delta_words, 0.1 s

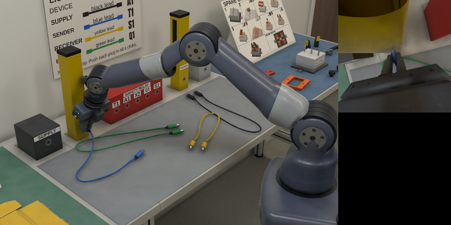R -277 808 1350, -31 90 30, 68 0 73, 14. Base. Camera 1660, 0 49 87, 100 1 0

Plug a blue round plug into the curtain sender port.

R left 3 away 3 close 14 B500500500
